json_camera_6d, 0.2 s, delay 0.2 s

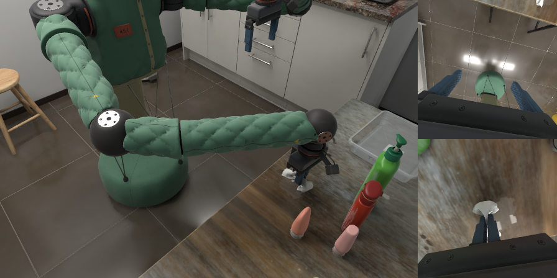R 271 119 871, 0 72 69, -79 42 -44, 5. L 167 -315 949, 0 72 69, -72 48 -50, 110. Camera 1461, 0 -72 -69
{"right": {"position": [0.271, 0.119, 0.871], "rotation": [0.608, 0.546, -0.576, -0.794, 0.421, -0.439], "gripper": 0.005}, "left": {"position": [0.167, -0.315, 0.949], "rotation": [0.690, 0.501, -0.522, -0.724, 0.476, -0.499], "gripper": 0.110}}

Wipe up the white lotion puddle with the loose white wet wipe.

{"right": {"position": [0.254, 0.131, 0.862], "rotation": [0.608, 0.548, -0.575, -0.794, 0.419, -0.440], "gripper": 0.003}, "left": {"position": [0.167, -0.315, 0.949], "rotation": [0.690, 0.501, -0.522, -0.724, 0.477, -0.498], "gripper": 0.110}}
